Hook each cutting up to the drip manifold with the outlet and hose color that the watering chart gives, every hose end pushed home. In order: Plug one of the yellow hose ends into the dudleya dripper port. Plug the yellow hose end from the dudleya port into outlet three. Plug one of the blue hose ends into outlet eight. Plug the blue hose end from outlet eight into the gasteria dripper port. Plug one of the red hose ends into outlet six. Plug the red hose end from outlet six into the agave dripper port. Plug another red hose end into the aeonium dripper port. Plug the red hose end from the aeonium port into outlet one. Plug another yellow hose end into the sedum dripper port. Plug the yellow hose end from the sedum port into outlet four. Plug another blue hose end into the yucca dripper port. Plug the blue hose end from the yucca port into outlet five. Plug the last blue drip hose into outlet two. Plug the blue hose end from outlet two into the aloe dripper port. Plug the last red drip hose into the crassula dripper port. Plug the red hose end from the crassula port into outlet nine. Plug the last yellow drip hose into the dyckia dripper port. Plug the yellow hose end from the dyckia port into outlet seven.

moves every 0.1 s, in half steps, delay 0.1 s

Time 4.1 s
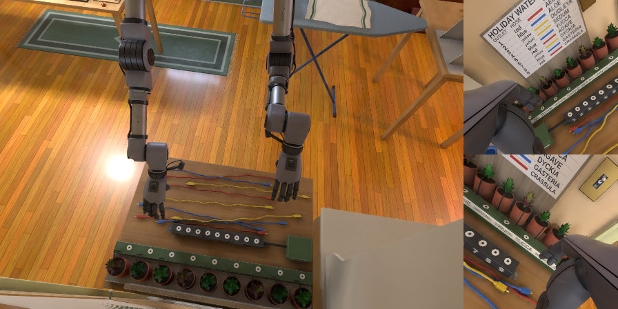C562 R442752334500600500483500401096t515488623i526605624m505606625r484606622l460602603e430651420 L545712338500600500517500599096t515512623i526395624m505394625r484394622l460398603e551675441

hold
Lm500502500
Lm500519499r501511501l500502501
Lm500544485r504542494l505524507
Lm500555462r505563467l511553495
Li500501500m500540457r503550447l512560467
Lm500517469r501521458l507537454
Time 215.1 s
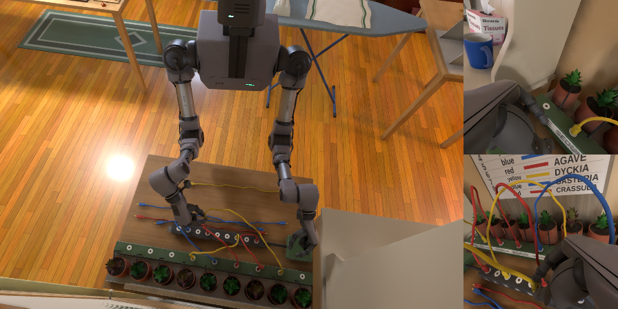C562 R480751318569572508489521403000t509539624i521555626m505545563r488543556l472540550e465752408 L568759293446570454424481562010t515472624i522436626m505457570r488458561l473461555e563754405

R488500496500510500500 L559464598504516475500r500501504l500501503
R488498496500508500500 L554460596507526456500l500501502
R490500497500508500500 L545460582506534445500
R490500497499508502500 L537458571507538438500
R494500499 L530462560508536441500
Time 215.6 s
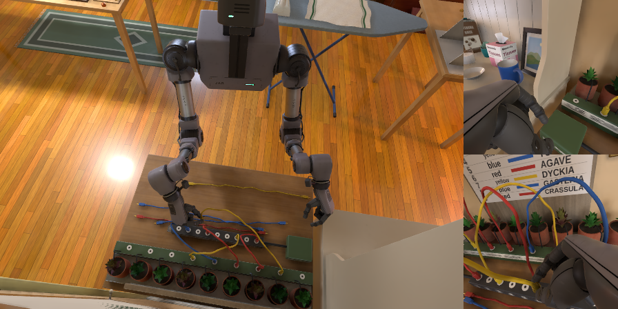C562 R477751317569572502480521404000t507539623i521554625m505545563r488543556l472540550e464753409 L584749320465588466435503576011t515472624i522436626m505456574r489460566l473463559e579759419

R496500498500504500500 L524470549509532448500
R495500497500504500500 L518478534507524461500
R496500498500504500500 L514484525503516472500
L507492513503508486500
R499500502
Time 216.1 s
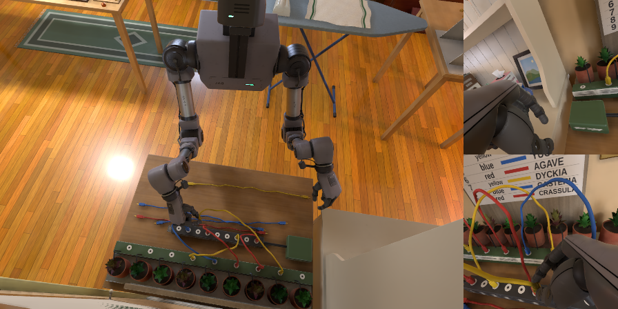C562 R475751317569572499477521405000t507539623i521554625m505545563r488543556l472540550e464753410 L590743331494597476458519589011t515472624i522436626m505456574r489460566l473463559e579759420

L498498499500500500500
hold
hold
hold
hold
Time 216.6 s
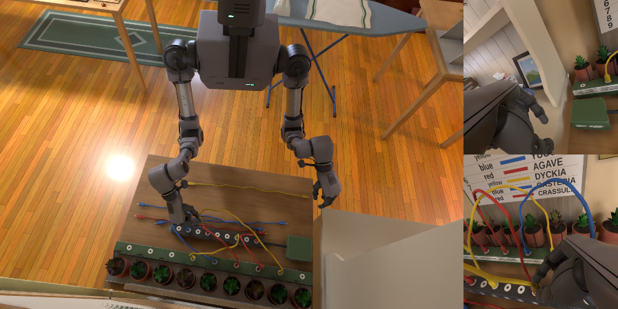C562 R475751317569573499477521405000t507539623i521554625m505545563r488543556l472540550e464753410 L590743331494597476458519589011t515472624i522436626m505456574r489460566l473463559e579759420

hold
B498502501
B492510505
B483522510
B475534514
B468543518
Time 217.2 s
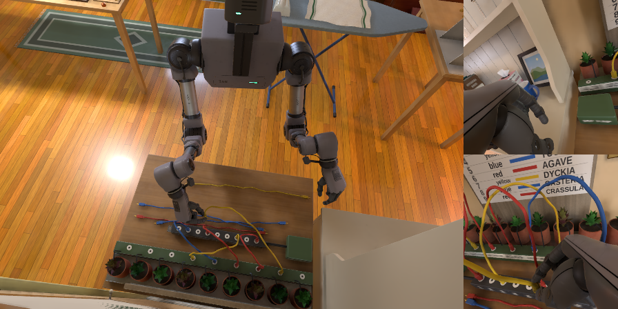C562 R483751320569573500479521405000t507539623i521554625m505545563r488543556l472540550e469753412 L598743336494597476456519588011t515472624i522436626m505456574r489460566l473463559e584759424

L505500503 B465547520
B463549521
B463548521
B466545519
R498500499 B471538516
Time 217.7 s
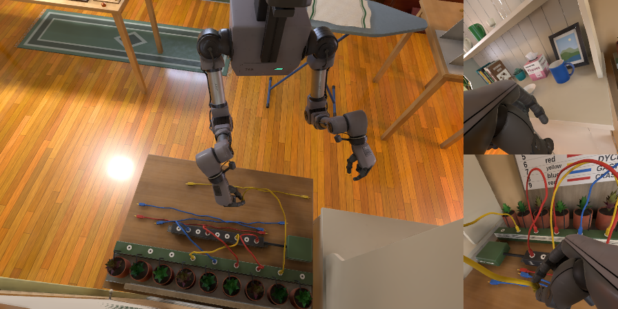C562 R521751337569573506486521403000t507539623i521554625m505545563r488543556l472540550e498753427 L633743362496597476450519584011t515472624i522436626m505456574r489460566l473463559e611759447

B480528512
R494496495500500500500 B488517508
hold
hold
hold
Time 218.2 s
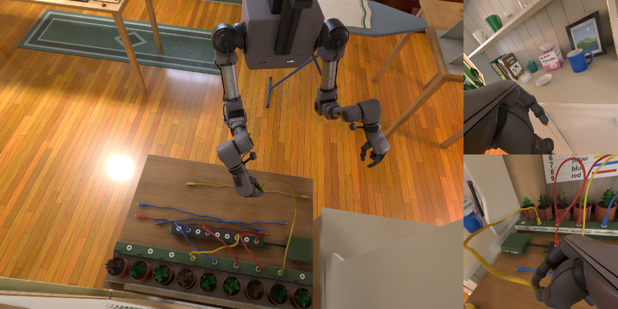C562 R535751345568572508489521403000t507539623i521554625m505545563r488543556l472540550e513753435 L647743373497597476447519583011t515472624i522436626m505456574r489460566l473463559e625759460

R498500499
hold
hold
hold
hold
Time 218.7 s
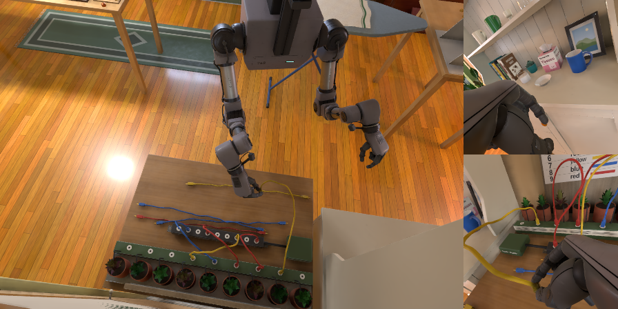C562 R535751345569572508489521403000t506539623i521554625m505545563r488543556l472540550e512753435 L647743373497597476447519583011t515472624i522436626m505456574r489460566l473463559e625759460

hold
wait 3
R481504493500512500500
R460508482500526500500
R437512474500540500500
R423516467500550500500
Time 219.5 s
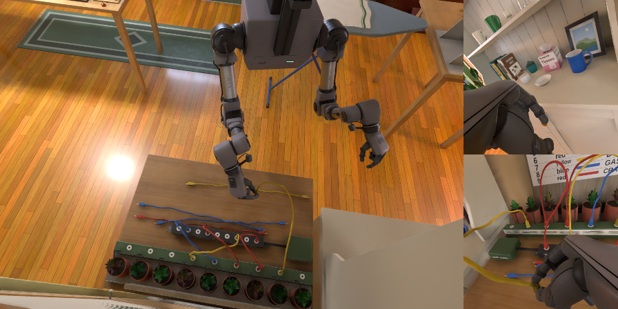C562 R527753341569572496473521406000t506539623i521554625m505545563r488543556l472540550e509754436 L647743373497597476447519583011t515472624i522436626m505456574r489460566l473463559e625759460

R414520462500556500500
R411520458499560502500
R408522457499564502500
R414524453500564500500
R436528449500560500500
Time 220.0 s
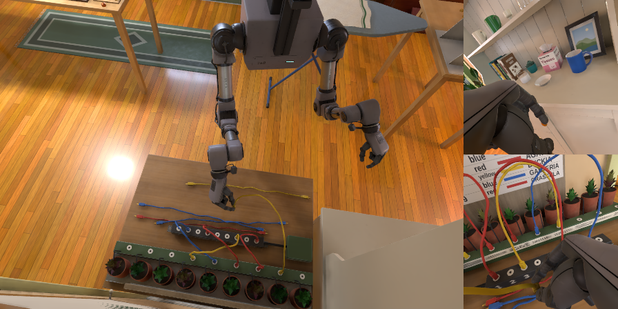C562 R506758330559572465432522430000t506539623i521554625m505545563r488543556l472540550e504755437 L647743373497597476447519583011t515472624i522436626m505456574r489460566l473463559e625759460

R461532444499556502500
R490530445499548502500
R509528453499538502500
R512520468499522502500
R507514481499510502500
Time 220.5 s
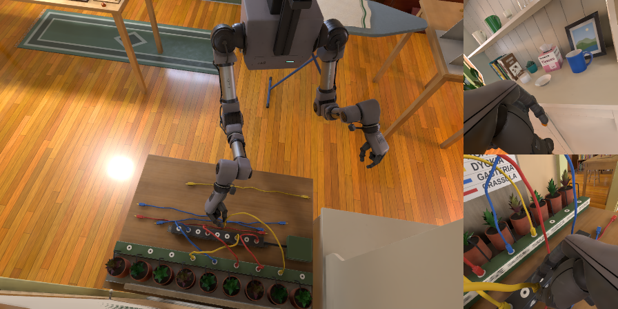C562 R499766315539573443409521464000t506539623i521554625m505545563r488543556l472540550e510750430 L647743373497597476447519583011t515472624i522436626m505456574r489460566l473463559e625759460

hold
R501502498500502500500
hold
hold
hold
hold
